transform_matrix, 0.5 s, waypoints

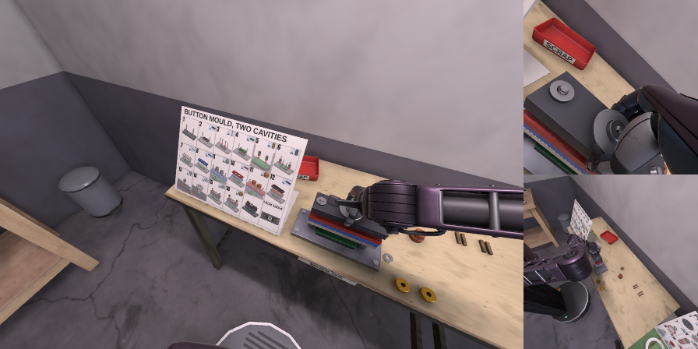R 459 -53 140, -1 4 -100, 100 4 -1, 52, tips 13 10 105, 17 74 107, 2 74 106, -10 74 102, -23 73 92. Base. Camera 124 33 559, 63 30 -72, 43 -90 0
matrix: -0.038 0.999 -0.010 0.459 0.999 0.038 0.037 -0.053 0.038 -0.008 -0.999 0.140; gripper: 0.052; thumb: 0.013 0.010 0.105; index: 0.017 0.074 0.107; middle: 0.002 0.074 0.106; ring: -0.010 0.074 0.102; little: -0.023 0.073 0.092
base: 0.000 0.000 0.000

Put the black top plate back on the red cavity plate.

matrix: -0.035 0.999 -0.009 0.459 0.999 0.035 0.037 -0.053 0.038 -0.007 -0.999 0.136; gripper: 0.037; thumb: 0.013 0.050 0.092; index: 0.017 0.060 0.106; middle: 0.004 0.054 0.102; ring: -0.010 0.067 0.101
